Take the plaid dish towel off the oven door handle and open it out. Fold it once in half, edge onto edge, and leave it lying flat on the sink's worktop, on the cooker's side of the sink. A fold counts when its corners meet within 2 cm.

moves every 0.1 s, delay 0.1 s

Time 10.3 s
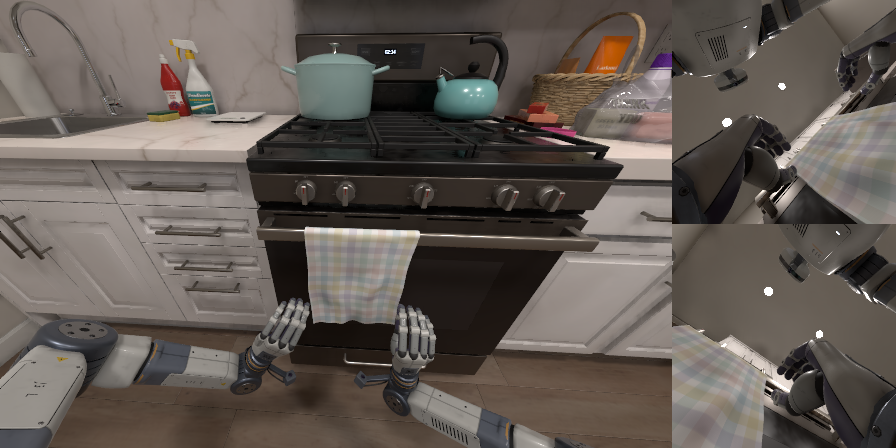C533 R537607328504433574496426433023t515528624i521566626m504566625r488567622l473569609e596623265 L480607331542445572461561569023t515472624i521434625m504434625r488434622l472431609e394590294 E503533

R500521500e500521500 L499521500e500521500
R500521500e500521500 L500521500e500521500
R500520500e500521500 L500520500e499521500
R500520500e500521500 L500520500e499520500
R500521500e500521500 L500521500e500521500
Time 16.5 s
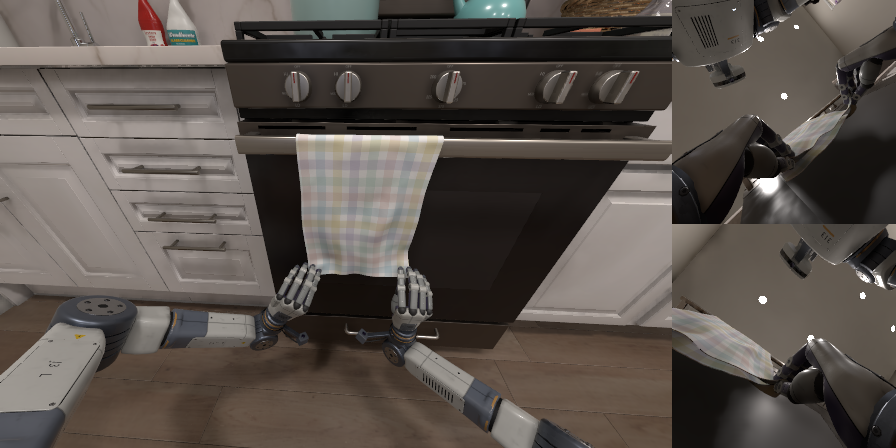C533 R539590341503426567496433426000t514540625i522551626m503550625r487547621l472549609e593623268 L487592343546439565465555576000t515461626i523451625m505451627r487453622l473451609e397583300 E503533

R499462469e525493485 L497457470
R499458472500500500500e524490489 L498453472500500498500
R499452477499500500500e521489493 L499449477499500498500
R499449483498500500500e516490497 L499448483498499497500
R500446487498500500500e513490501 L500445488498499496500
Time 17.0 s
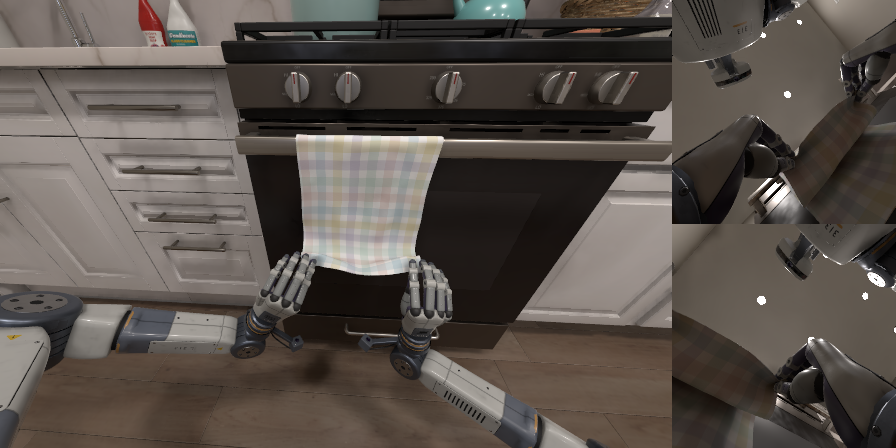C533 R538569327504427568496432427000t514540625i522551626m503550625r487547621l472549609e604619263 L486569330544439566466557575000t515461626i523451625m505451627r487453622l473451609e385572294 E503533

R500445490498500500500e510490505 L500445490498499496500
R499445492498500500500e506490508 L500445492498499496500e491478495
R499445493498500500500e503490511 L499445493498499496500e493479496
R500444494498500500500e500491514 L500445494498499496500e495480497
R500444495498500500500e497492517 L500444495498499496500e496481497
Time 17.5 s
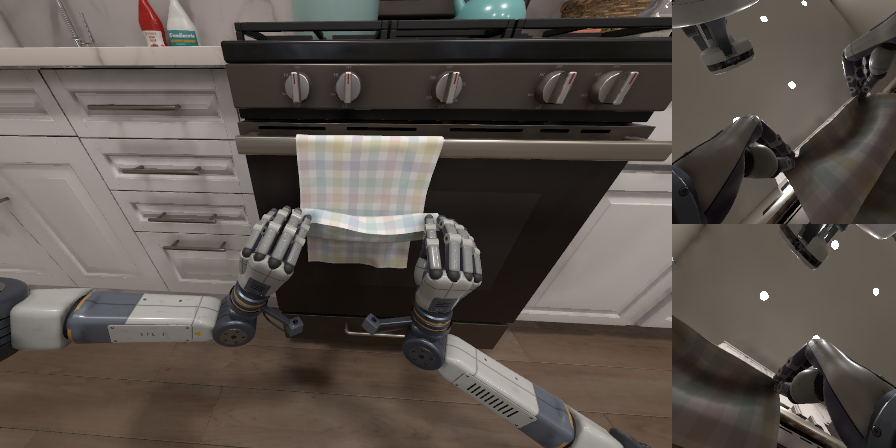C533 R538540323504430571496428430000t514540625i522551626m503550625r487547621l472549609e607614267 L486540325538439570468562572000t515461626i523451625m505451627r487453622l473451609e381561291 E503533

R500444497498500500500e494491521 L501444496498499496500e498480499
R500444499497500500500e491489525 L500444498497499496500e500479500
R500444500e487487529 L500445500497499496500e501477501
R500444501498500500500e485485532 L500445502498499496500e503477501
R501444503498500500500e483480534 L501445503498499497500e505476502
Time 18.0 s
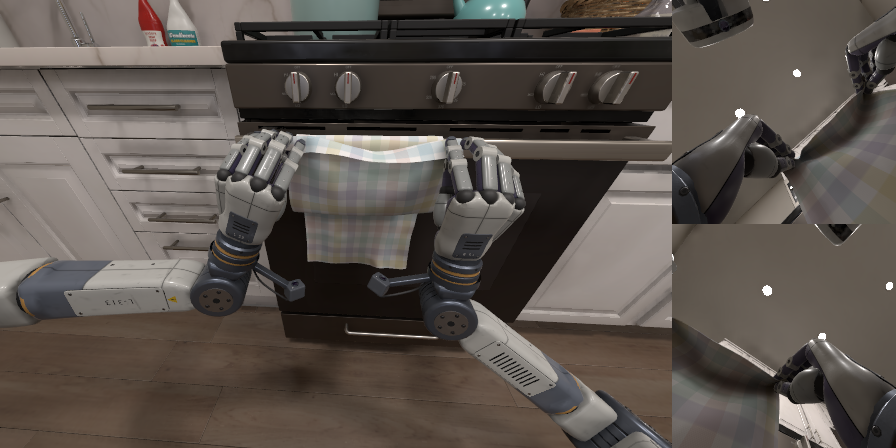C533 R538511322504433574496426433000t514540625i522551626m503550625r487547621l472549609e601608281 L486511325533440573472568568000t515461626i523451625m505451627r487453622l473451609e381550291 E503533

R500444503497500500500e484474535 L501444503498498497500e506475502
R500445503e486468534 L500444502498499496500e507475502
R501445504498500500500e488462533 L500445503498499496500e508474503
R501447504497500501500e492457529 L500448503498499497500e508475501
R501449503e494455525 L500450502498499497500e509476500
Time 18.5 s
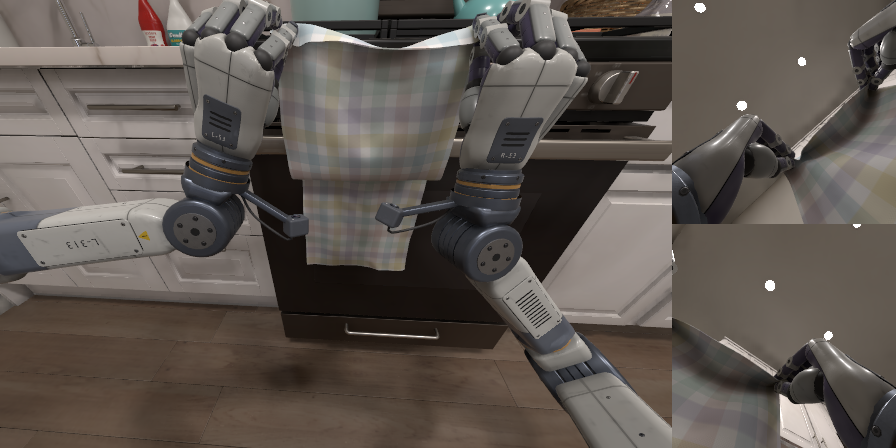C533 R538482324504436577496423436000t514540625i522551626m503550625r487547621l472549609e594590298 L486482327528441576475572565000t515461626i523451625m505451627r487453622l473451609e384537291 E503533

R500460502498500500500e496463518 L500459501498499497500e508480501
R500471503 L501470501e506486500
R500484501 L500484501e503493500
Le502497500
hold
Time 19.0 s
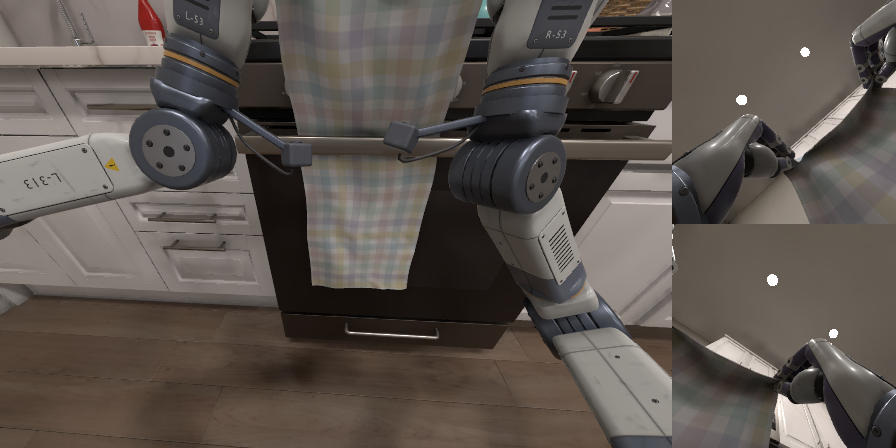C533 R538467325504438578496422438000t514540625i522551626m503550625r487547621l472549609e593578303 L486467327525442578476574563000t515461626i523451625m505451627r487453622l473451609e387530292 E503533

hold
hold
hold
hold
hold
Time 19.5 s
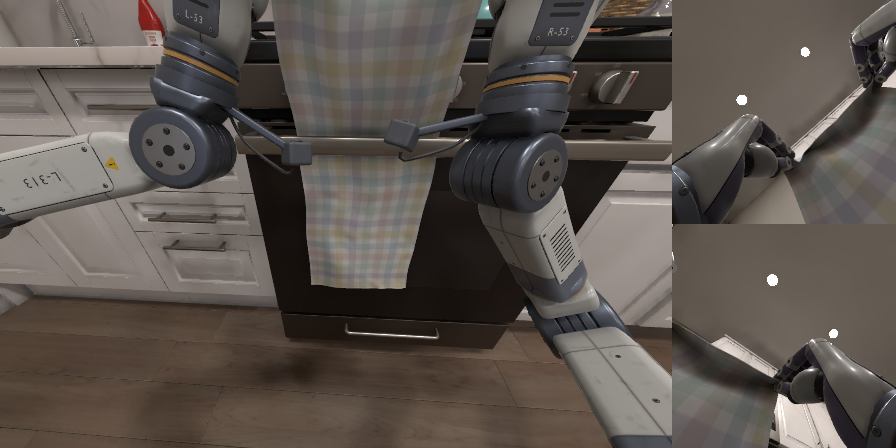C533 R538467325504438578496422438000t514540625i522551626m503550625r487547621l472549609e593578303 L486467327525442578476574563000t515461626i523451625m505451627r487453622l473451609e387530291 E503533

hold
hold
hold
hold
hold
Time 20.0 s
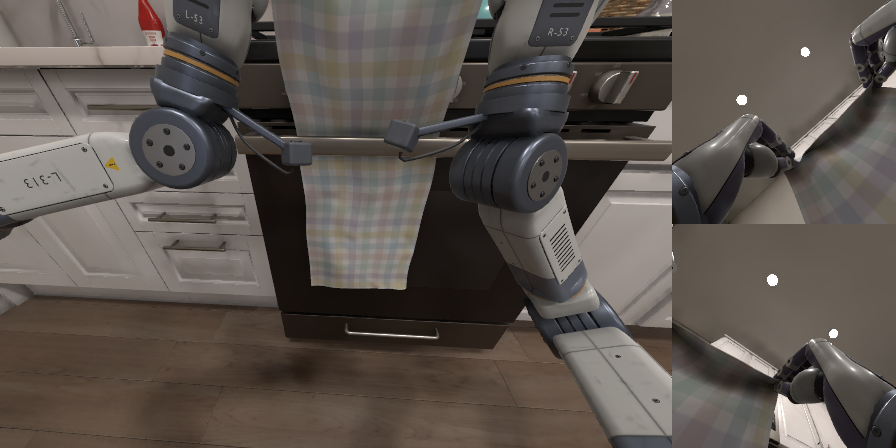C533 R538467325504438578496422438000t514540625i522551626m503550625r487547621l472549609e593578303 L486467327525442578476574563000t515461626i523451625m505451627r487453622l473451609e387530292 E503533

hold
R500497500 L500497500
R500493500e500493500 L500493500e500493500
R500488500e500488500 L500488500e500488500
R500484500e501484499 L500484499e500483500
R500481500e501480500 L500481500e500481500
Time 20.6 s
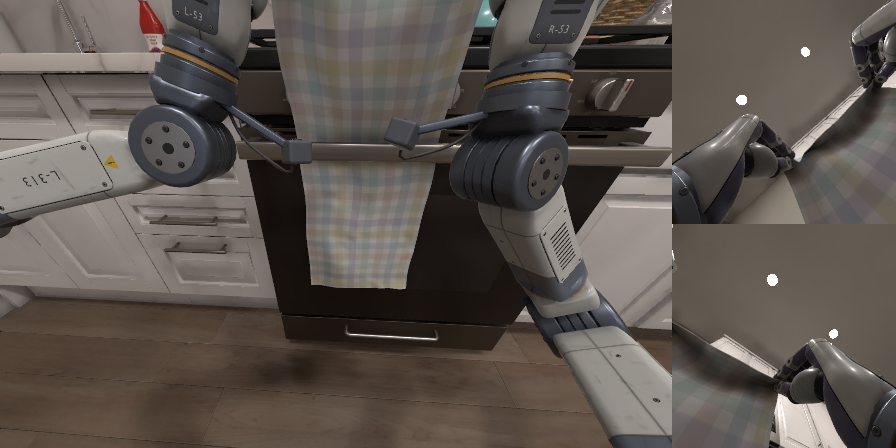C533 R538466325504438578496422438000t514540625i522551626m503550625r487547621l472549609e593578303 L486466327525442578476574563000t515461626i523451625m505451627r487453622l473451609e387530291 E503533

R500476500e500476501 L500476500e501478500
R500475499e499476501 L500475500e501478500
R500476500e499476501 L500476500e501478500
R500478500e500478500 L500478500e500479500
R500480500e500479500 L500480500e500479500
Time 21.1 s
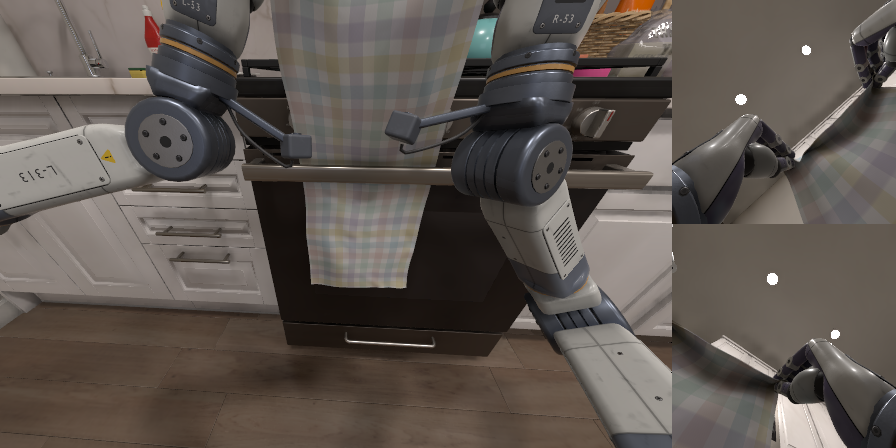C533 R538465325504438578496422438000t514540625i522551626m503550625r487547621l472549609e593576304 L486465327525442578476574563000t515461626i523451625m505451627r487453622l473451609e387529291 E503533

R500479500e500479500 L499479500e500479500
R500478500e500478500 L499478500e500479500
R500479500e500479500 L500479500e500479501
R500479500e500479500 L500479500e500478500
R500479500e500479500 L500479500e500478500
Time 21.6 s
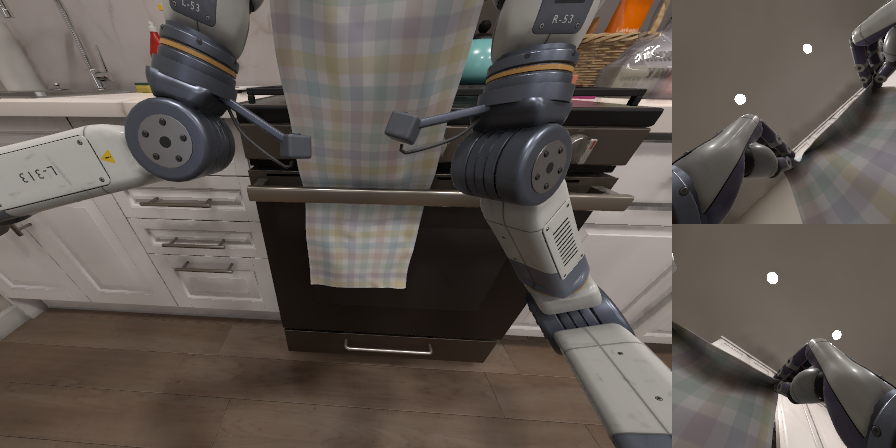C533 R538465325504438578496422438000t514540625i522551626m503550625r487547621l472549609e593578304 L486465327525442578476574563000t515461626i523451625m505451627r487453622l473451609e387531291 E503533

R500477499e500477500 L500477500e500478500
R500478500e500478500 L500478500e500478501
R500478500e500478500 L500478500e500477500
R500477500e500477500 L500477500e500477500
R500476500e500476500 L500476500e501477500
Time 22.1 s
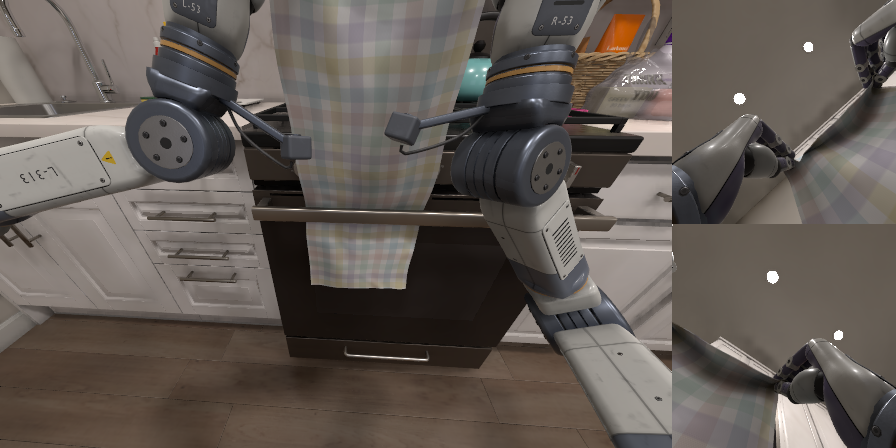C533 R538465325504438578496422438000t514540625i522551626m503550625r487547621l472549609e593578304 L486465327525442578476574563000t515461626i523451625m505451627r487453622l473451609e387531291 E503533

R500478500e500478500 L500478500e500478500
R500479500e500479500 L500479500e500478500
R500479500e500479500 L500479499e500478500
R500479500e500478500 L500478499e500478500
R500479500e500479500 L500479500e500478500
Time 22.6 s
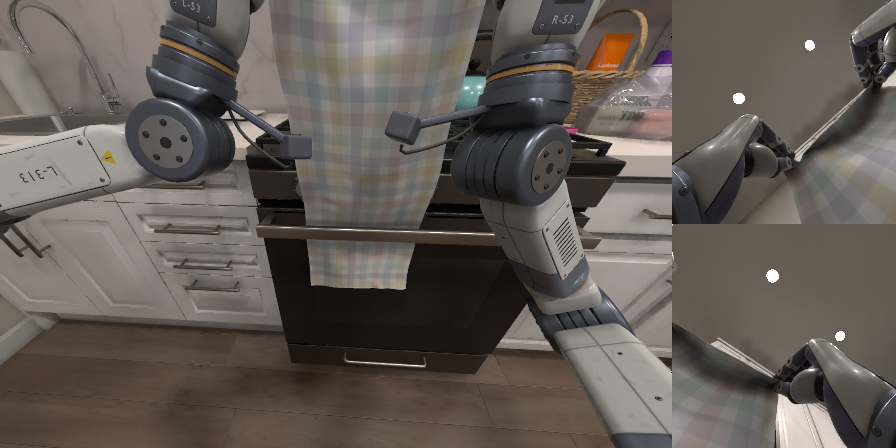C533 R538465325504438578496422438000t514540625i522551626m503550625r487547621l472549609e593577304 L486465327525442578476574563000t515461626i523451625m505451627r487453622l473451609e387530291 E503533

R500479500e500479500 L500479500e500479500
R500478500e500479500 L500479500e500479500
R500478500e500478500 L500478500e500479501
R500477499e500477500 L500477500e500477500
R500479500e500478500 L500478500e500478500
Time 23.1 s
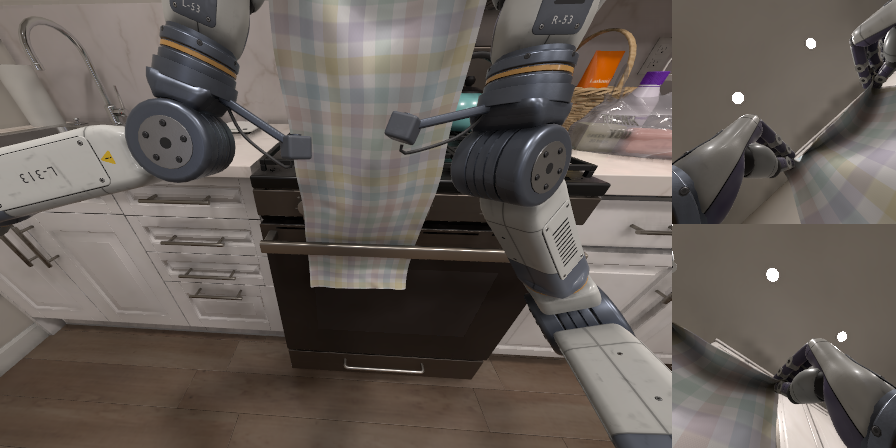C533 R538465325504438578496422438000t514540625i522551626m503550625r487547621l472549609e593577304 L486465327525442578476574563000t515461626i523451625m505451627r487453622l473451609e387530292 E503533

R500481500e500481499 L500481500e500479500
R500485500e500485498 L500486500e499482501
R500490500e500490499 L500491500e499487500
L500495500
hold
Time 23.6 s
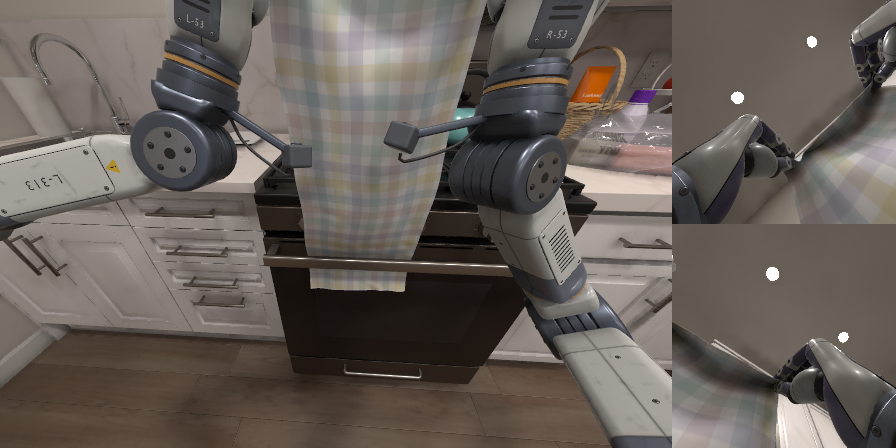C533 R538467325504438578496422438000t514540625i522551626m503550625r487547621l472549609e593578303 L486467327525442578476574563000t515461626i523451625m505451627r487453622l473451609e387530292 E503533

hold
hold
hold
hold
hold
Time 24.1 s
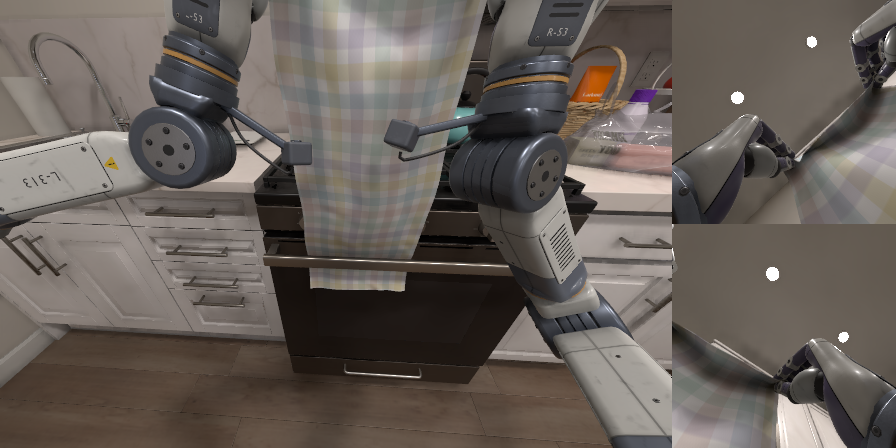C533 R538467325504438578496422438000t514540625i522551626m503550625r487547621l472549609e593578303 L486467327525442578476574563000t515461626i523451625m505451627r487453622l473451609e387530291 E503533

hold
R500498500 L500499500
R500496500e500495500 L500496500e500496501
R500492500e500491500 L500491500e500491501
R500487499e500487500 L500487500e500486500
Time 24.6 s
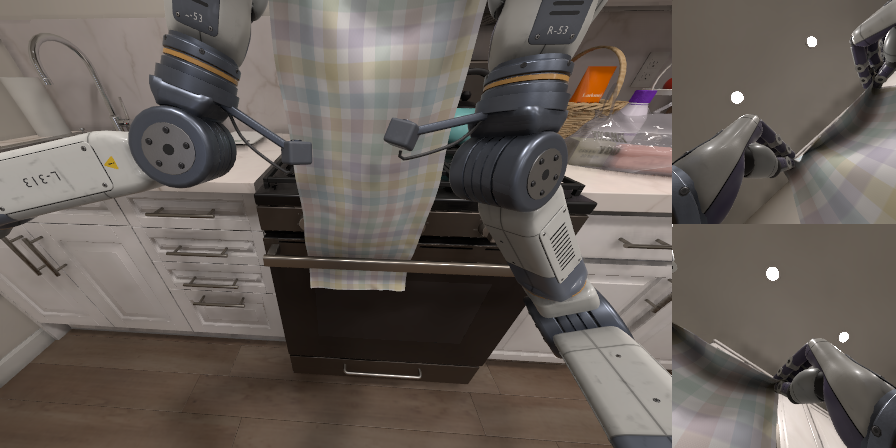C533 R538467325504438578496422438000t514540625i522551626m503550625r487547621l472549609e593578303 L486467327525442578476574563000t515461626i523451625m505451627r487453622l473451609e387530291 E503533

R500483499e500483500 L500483500e500483500
R500478500e500478500 L500479500e500479500
R500475500e500475501 L500475500e501476500
R500473500e500473502 L500473499e501476500
R501474500e500474501 L500474500e501478500
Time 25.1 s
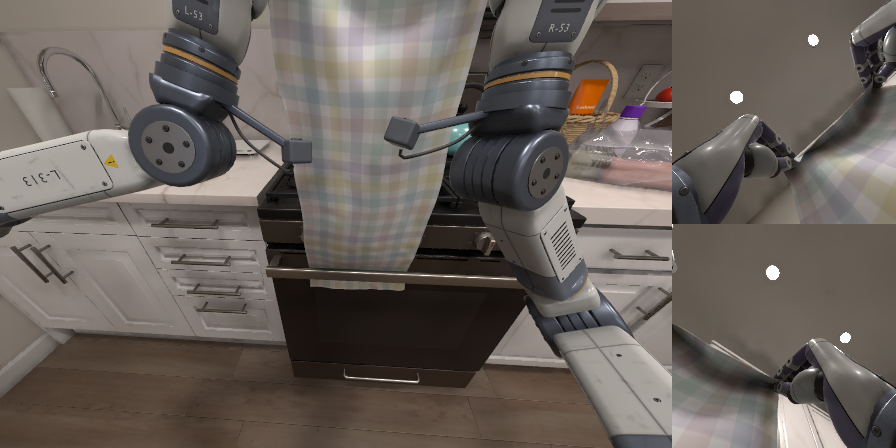C533 R538465325504438578496422438000t514540625i522551626m503550625r487547621l472549609e593577304 L486466327525442578476574563000t515461626i523451625m505451627r487453622l473451609e387530292 E503533

R500476500e500477501 L499477500e500478500
R500479500e500479500 L499478500e500478500
R500479500e500479500 L500478500e500478500
R500480500e500479500 L500479500e501479501
R500479500e500478500 L500479500e500479501
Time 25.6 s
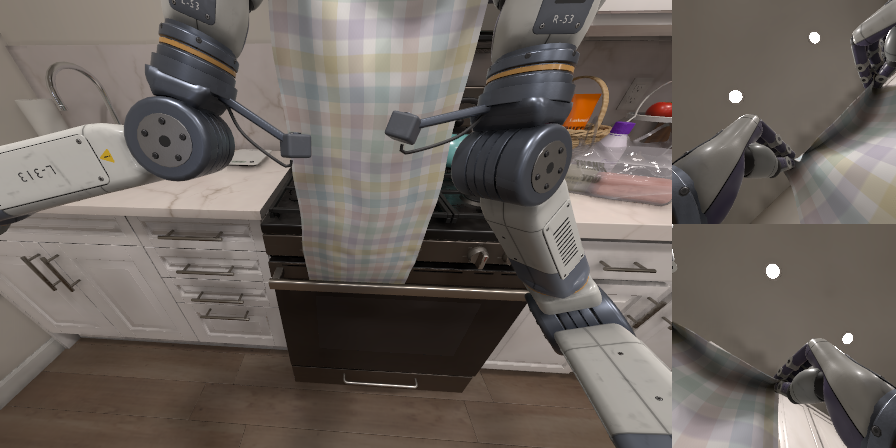C533 R538465325504438578496422438000t514540625i522551626m503550625r487547621l472549609e593576304 L486465327525442578476574563000t515461626i523451625m505451627r487453622l473451609e387530291 E503533

R500477500e500477500 L500478500e500477500
R500478500e500478500 L500478500e500477500
R500477500e500478500 L500477500e500478500
R500479500e500478500 L500479500e500478500
R500478500e500478500 L500478500e500478500
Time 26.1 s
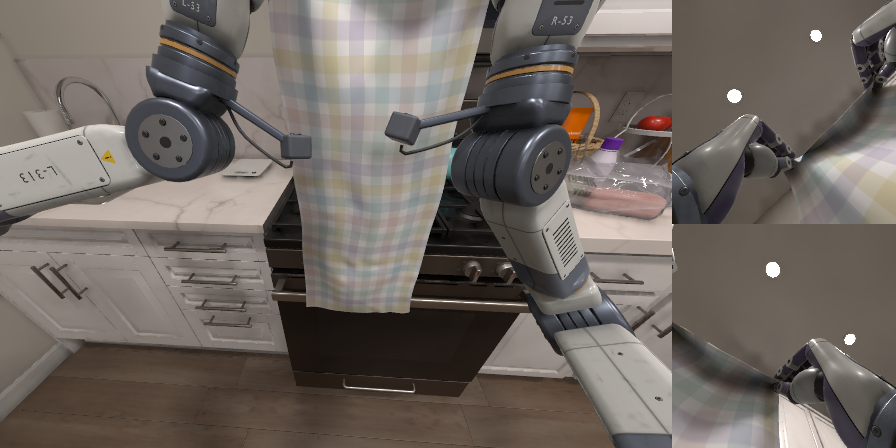C533 R538465325504438578496422438000t514540625i522551626m503550625r487547621l472549609e593576304 L486465327525442578476574563000t515461626i523451625m505451627r487453622l473451609e387530291 E503533

R500479500e500479500 L500479500e500478500
R500477500e499478500 L500478500e500478500
R500478500e500477500 L500478500e500478500
R500478500e500477500 L500477500e500478500
R500478499e500478500 L500478500e500478500
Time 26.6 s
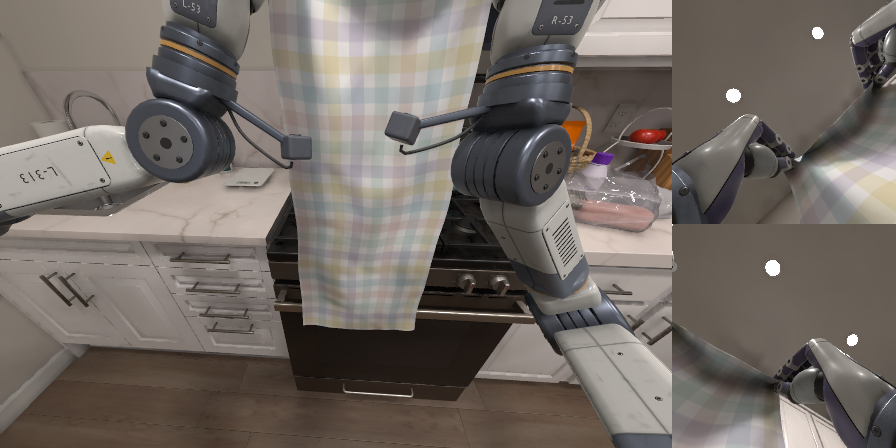C533 R538465325504438578496422438000t514540625i522551626m503550625r487547621l472549609e593578304 L486465327525442578476574563000t515461626i523451625m505451627r487453622l473451609e387531291 E503533

R500478500e499478500 L500478500e500478500
R500478500e500478500 L500478500e500478500
R500478500e500478500 L500478500e500478500
R500478500e500478500 L500478500e500478500
R500479500e500479500 L500479500e500479500
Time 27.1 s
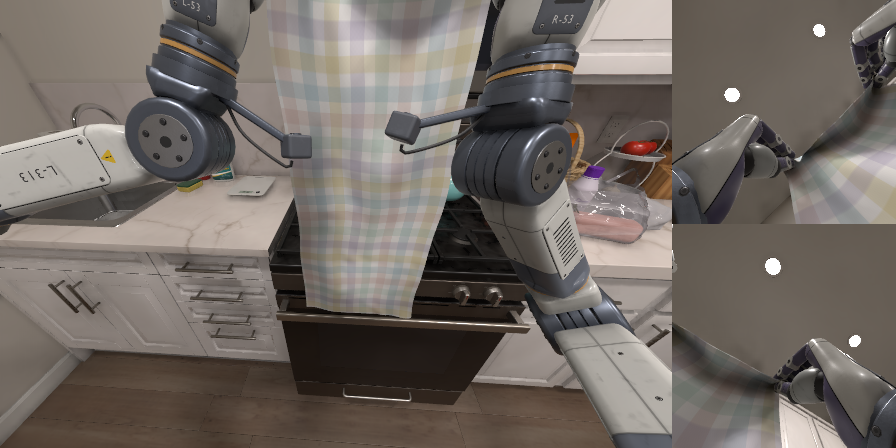C533 R538465325504438578496422438000t514540625i522551626m503550625r487547621l472549609e593576304 L486465327525442578476574563000t515461626i523451625m505451627r487453622l473451609e387530291 E503533

R500480500e500480500 L500480500e500480500
R500481500e500480500 L500481500e500480500
R500483500e500483499 L500483500e500481500
R500488500e500487498 L500488500e499484501
R500493500 L500493500e499490500
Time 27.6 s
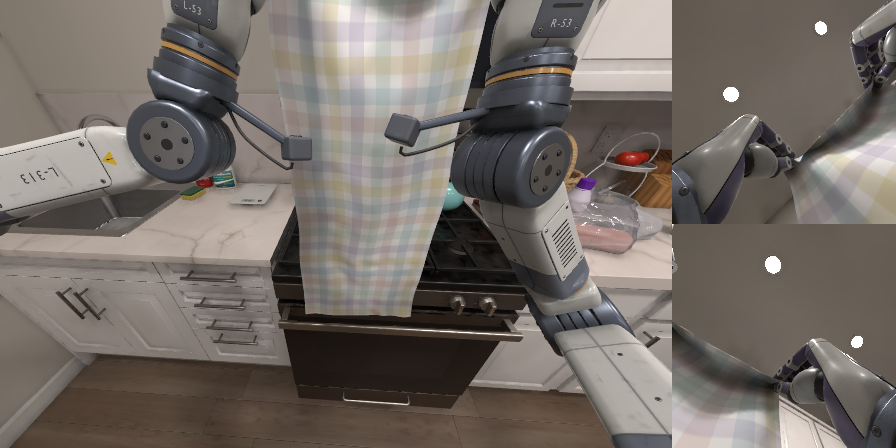C533 R538466325504438578496422438000t514540625i522551626m503550625r487547621l472549609e593578304 L486466327525442577476574563000t515461626i523451625m505451627r487453622l473451609e387531291 E503533

R500497500
L500499500
hold
hold
hold
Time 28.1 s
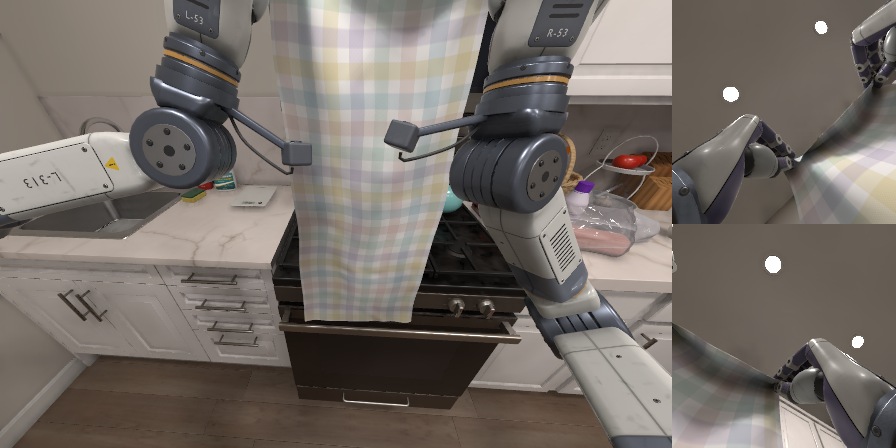C533 R538467325504438578496422438000t514540625i522551626m503550625r487547621l472549609e593578303 L486467327525442578476574563000t515461626i523451625m505451627r487453622l473451609e387530291 E503533

hold
hold
hold
hold
hold
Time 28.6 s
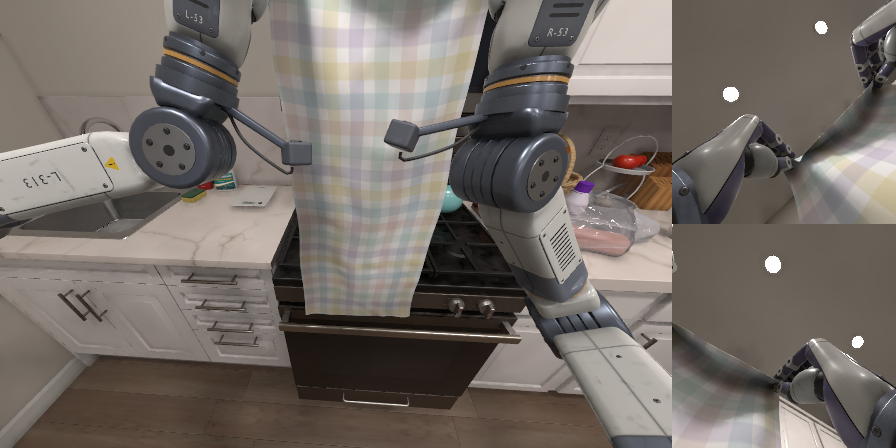C533 R538467325504438578496422438000t514540625i522551626m503550625r487547621l472549609e593578303 L486467327525442578476574563000t515461626i523451625m505451627r487453622l473451609e387530291 E503533

hold
hold
hold
hold
hold
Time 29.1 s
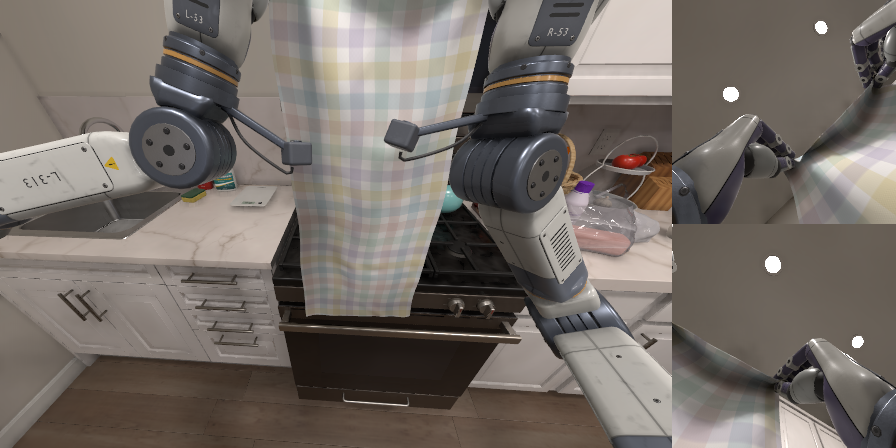C533 R538467325504438578496422438000t514540625i522551626m503550625r487547621l472549609e593578303 L486467327525442578476574563000t515461626i523451625m505451627r487453622l473451609e387530291 E503533

hold
hold
hold
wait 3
B500503503
B500512509
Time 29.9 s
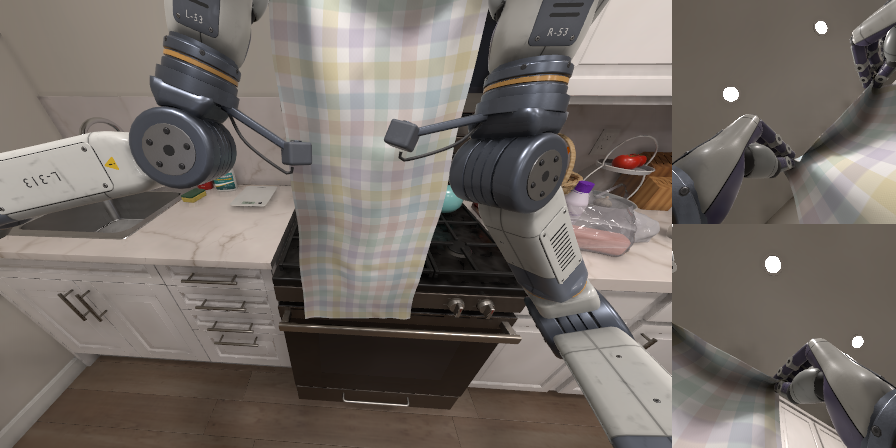C533 R538467325504438578496422438000t514540625i522551626m503550625r487547621l472549609e593578303 L486467327525442578476574563000t515461626i523451625m505451627r487453622l473451609e386530291 E503533

B500523517
B501534525
B502544532
B502553538
B504560543
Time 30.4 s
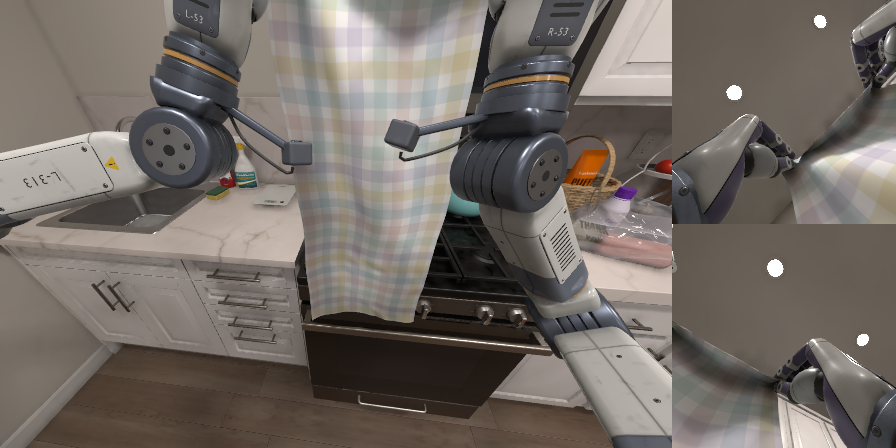C533 R538467325504438578497422438000t514540625i522551626m503550625r487547621l472549609e588578305 L486467327525442578476574563000t515461626i523451625m505451627r487453622l473451609e382530290 E503533

B507565547
B509567549
B512569551
B515567551
B516564548
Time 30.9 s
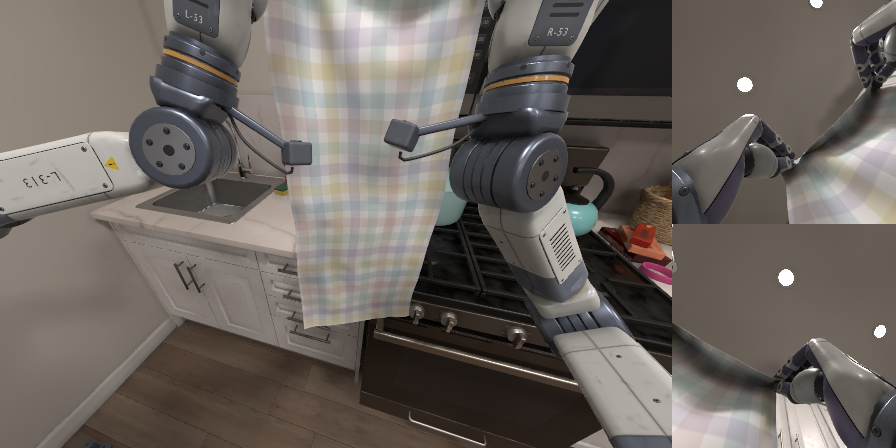C533 R538467325504438578496422438000t514540625i522551626m503550625r487547621l472549609e589578306 L486467327525442578476574563000t515461626i523451625m505451627r487453622l473451609e383530290 E503533

B517561546
B517553540
B516545536
B514536529
L505499498500500500500 B512526522
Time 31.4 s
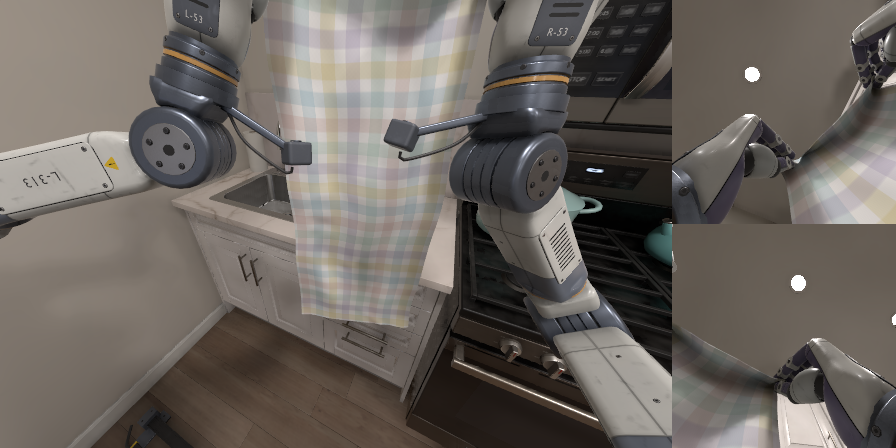C533 R538467325504438578496422438000t514540625i522551626m503550625r487547621l472549609e594578303 L486467327525442578476574563000t515461626i523451625m505451627r487453622l473451609e388530291 E503533

B508516513
hold
hold
hold
hold
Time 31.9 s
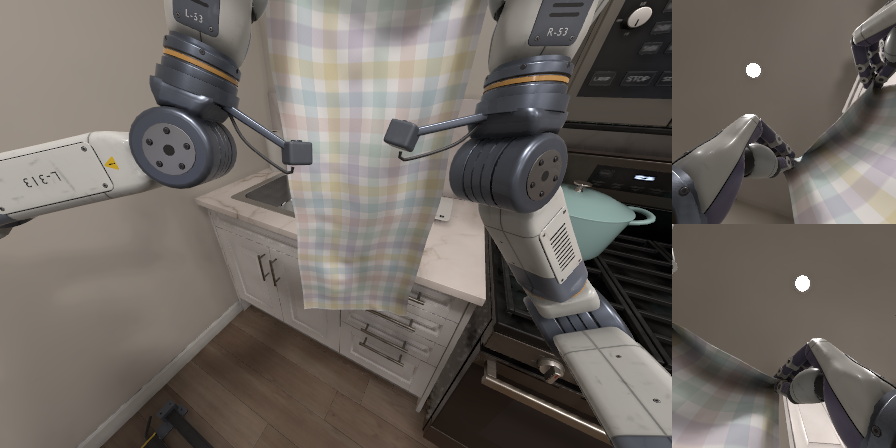C533 R538467325504438578496422438000t514540625i522551626m503550625r487547621l472549609e593578303 L486467327525442577476574563000t515461626i523451625m505451627r487453622l473451609e387530292 E503533

hold
hold
hold
hold
hold
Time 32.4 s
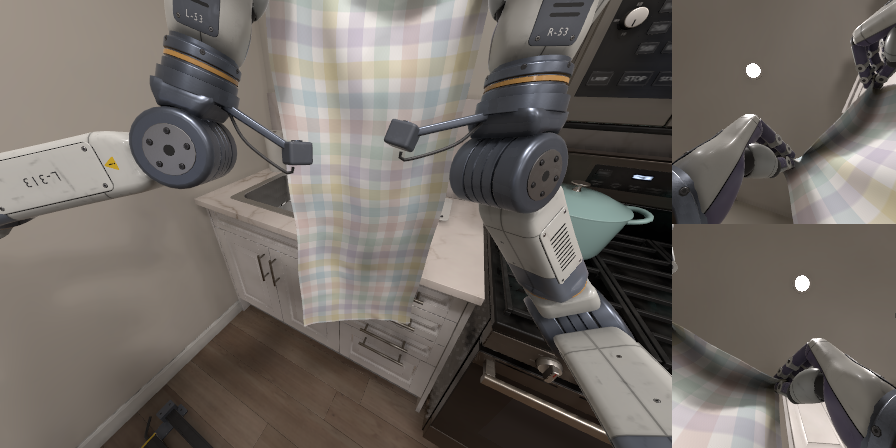C533 R538467325504438578496422438000t514540625i522551626m503550625r487547621l472549609e593578303 L486467327525442578476574563000t515461626i523451625m505451627r487453622l473451609e387530291 E503533

hold
hold
hold
hold
hold
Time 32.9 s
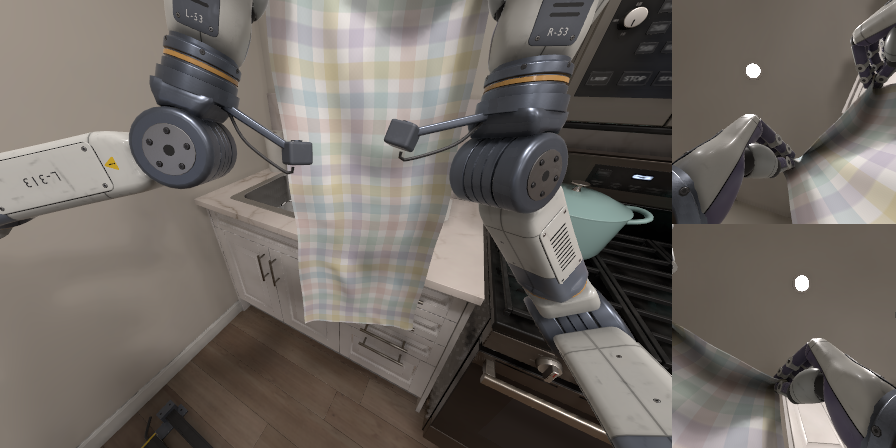C533 R538467325504438578496422438000t514540625i522551626m503550625r487547621l472549609e593578303 L486467327525442578476574563000t515461626i523451625m505451627r487453622l473451609e387530291 E503533

hold
hold
hold
hold
hold
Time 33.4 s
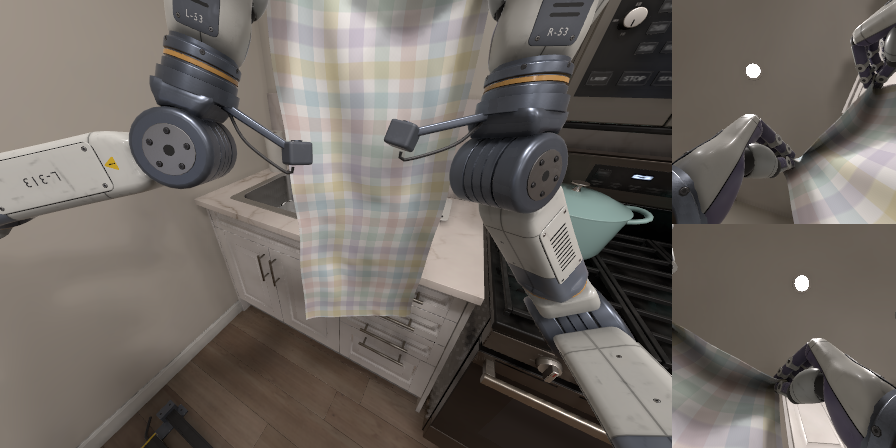C533 R538467325504438578496422438000t514540625i522551626m503550625r487547621l472549609e593578303 L486467327525442578476574563000t515461626i523451625m505451627r487453622l473451609e387530291 E503533

hold
hold
hold
hold
hold
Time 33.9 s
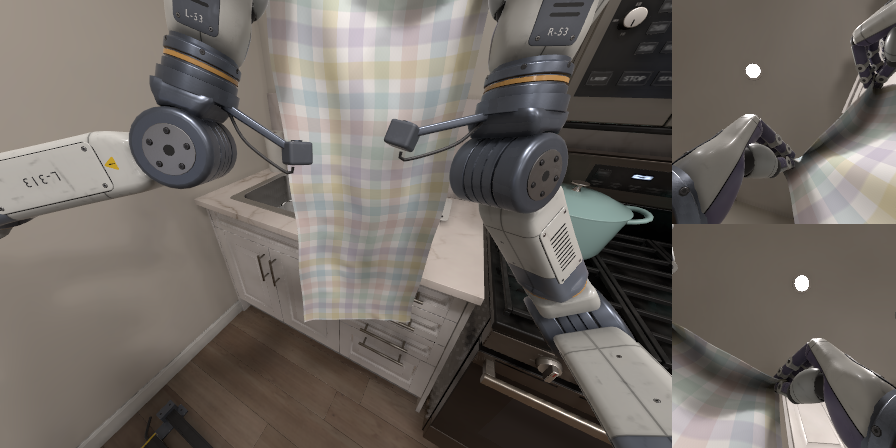C533 R538467325504438578496422438000t514540625i522551626m503550625r487547621l472549609e593578303 L486467327525442578476574563000t515461626i523451625m505451627r487453622l473451609e387530291 E503533

hold
hold
hold
hold
hold
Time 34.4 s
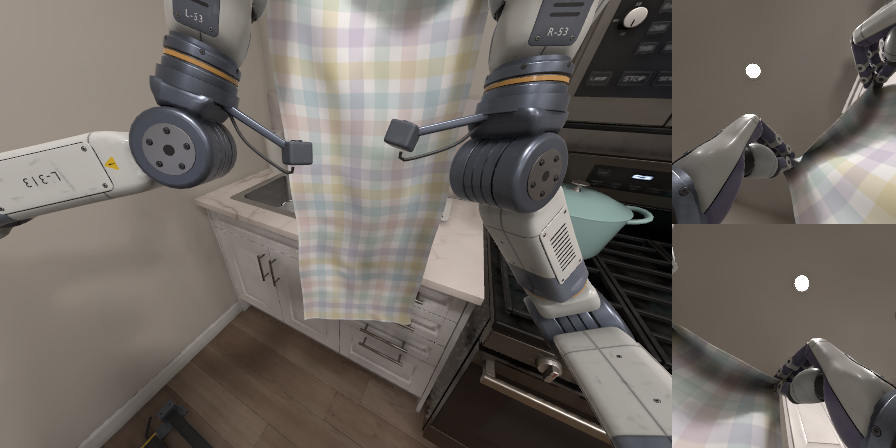C533 R538467325504438578496422438000t514540625i522551626m503550625r487547621l472549609e593578303 L486467327525442578476574563000t515461626i523451625m505451627r487453622l473451609e387530291 E503533

hold
hold
hold
hold
hold
hold
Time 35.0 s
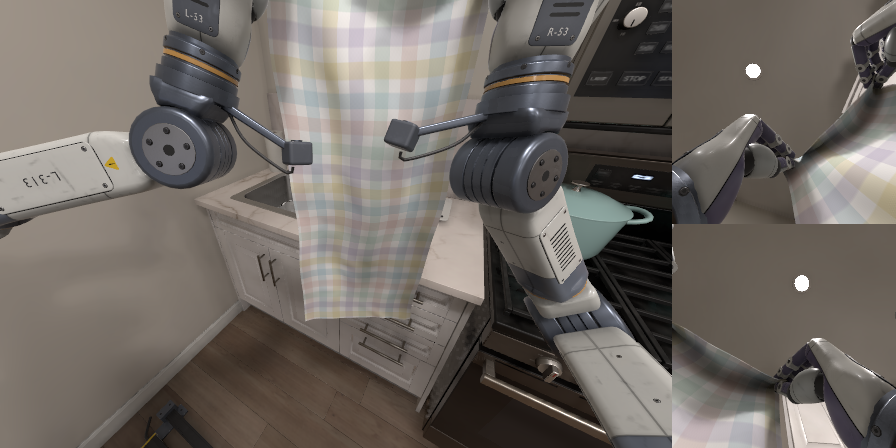C533 R538467325504438578496422438000t514540625i522551626m503550625r487547621l472549609e593578303 L486467327525442578476574563000t515461626i523451625m505451627r487453622l473451609e387530291 E503533

hold
hold
hold
hold
hold
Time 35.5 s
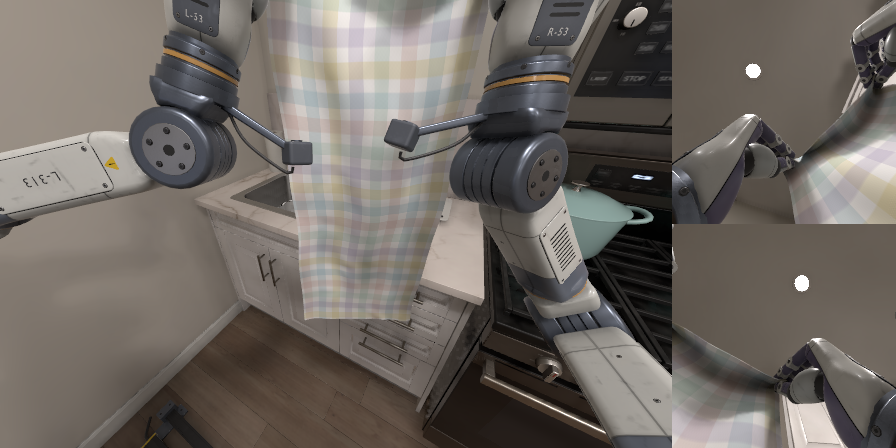C533 R538467325504438578496422438000t514540625i522551626m503550625r487547621l472549609e593578303 L486467327525442578476574563000t515461626i523451625m505451627r487453622l473451609e387530291 E503533

hold
hold
R501500501 L502500500
R508500504498500500500 L509500498498501500500
R518500508496499500500 L519499497496503500500
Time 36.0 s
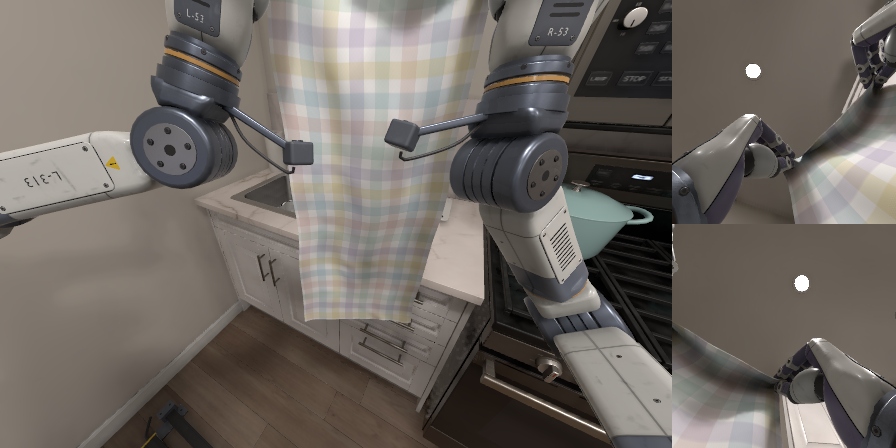C533 R539467325504439579496421439000t514540625i522551626m503550625r487547621l472549609e594578303 L487467327525443578477575562000t515461626i523451625m505451627r487453622l473451609e388530292 E503533

R531499513494498500500 L532499494494505500500e522486513
R540499518493498500500 L542499493492506500500e530481516
R545499520492498500500 L548499492491506501500e536480517
R546499521491498500500 L549498492490507501500e541481517
R545498522491498500500 L549499493490507500500e543482516
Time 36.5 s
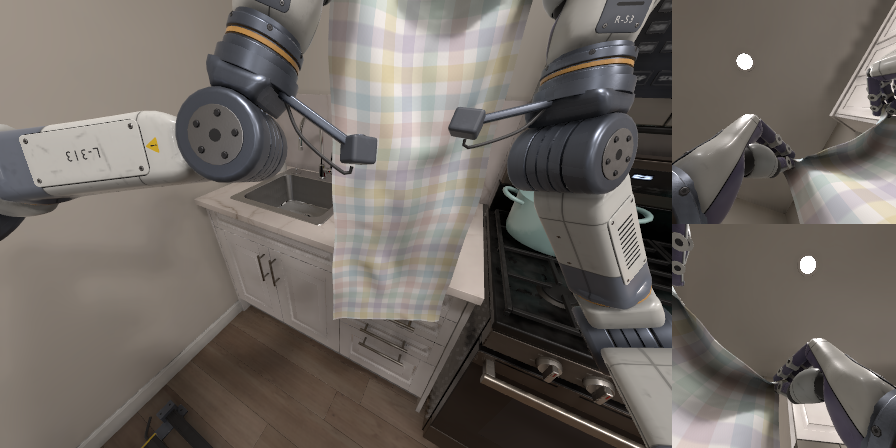C533 R558466335501449586498414449000t514540625i522551626m503550625r487547621l472549609e609577293 L508466324534454582482583553000t515461626i523451625m505451627r487453622l473451609e404521300 E503533

R543498524491498500500 L549498495490508500500e545483514
R541499525491498500500 L550499498490508500500e545486512
R540499526490498499500 L550499500490507500500e545489510
R539499526490498499500e527480473 L550499502490507501500e545491508
R538498526491498500500e527473470 L549498503490507501500e544494506
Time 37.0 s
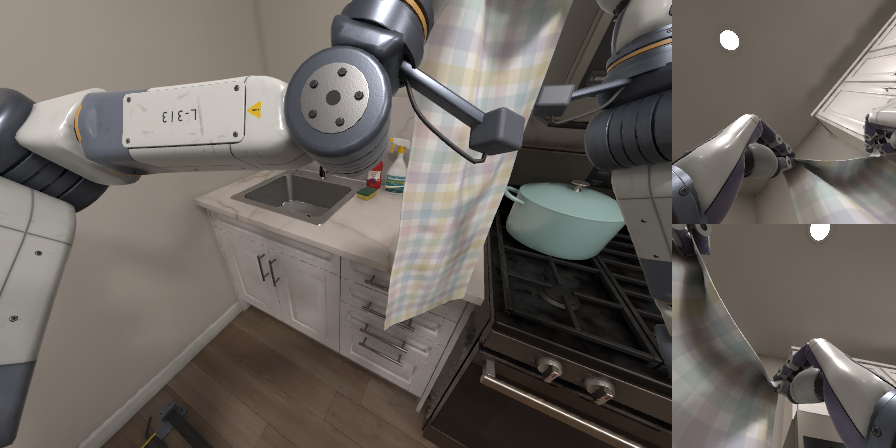C533 R579467348497464593499407464000t514540625i522551626m503550625r487547621l472549609e623571281 L534467324545470584488591539000t515461626i523450625m505451627r487453622l473451609e427514306 E503533

R537498528491498500500e524469472 L549498505490508500500e543496504
R536498531491498500500e518469477 L548499508490508500500e543498503
R533499536490498500500e511470485 L546499514490508500500e539501502
R529499541490497499500e505470493 L544499521489508500500e537503501
R524499544490497499500e499470501 L540499527489508500500e533506501
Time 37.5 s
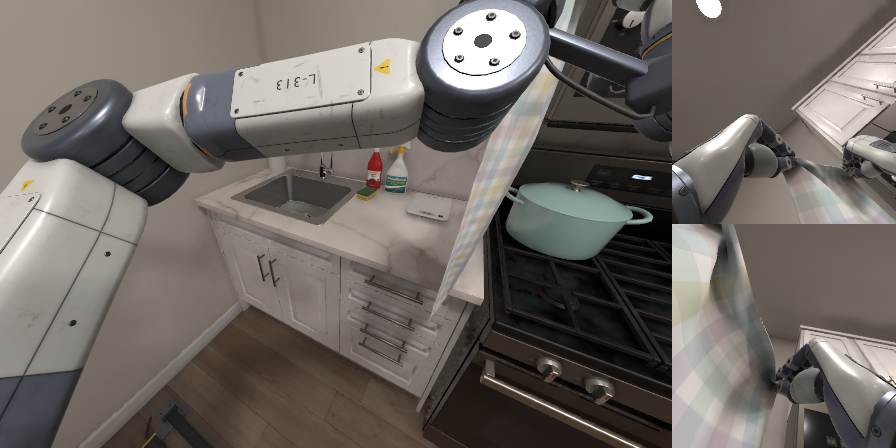C533 R597466366493480598500402480000t514540625i522551626m503550625r487547621l472549609e631556271 L559466329557485581492597523000t515461626i523450625m505451627r487453622l473451609e449514308 E503533

R521499547490498500500e494469508 L536498531489508501500e528500497
R516499548490498500500e488469514 L531499534490508501500e522492492
R513499549491498499500e483471520 L526498537491508500500e522494492
R510498550491498499500 L522498540491507500500e522503497
R507498551492499499500 L518499543491506500500e523509500
